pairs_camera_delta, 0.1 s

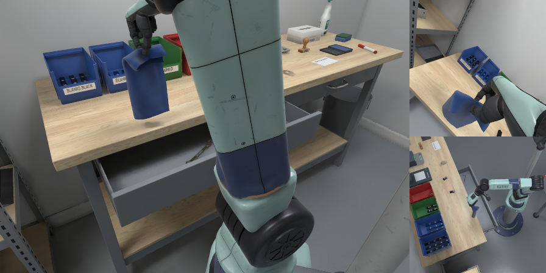R -161 -225 670, -3 78 63, -70 -46 54, 0, tips 16 36 124, 17 56 124, 7 45 63, -10 43 56, -22 42 51. Camera 596, 0 -82 -58

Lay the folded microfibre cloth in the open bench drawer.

position x=+70 y=-10 z=-8 rotation rx=+2.6 ry=-12.1 rz=-8.6 thumb thumb_x=+1 thumb_y=+14 thumb_z=-5 index index_x=+2 index_y=-13 index_z=-5 middle middle_x=+0 middle_y=+0 middle_z=+0 ring ring_x=+0 ring_y=+0 ring_z=+0 little little_x=+0 little_y=+0 little_z=+0
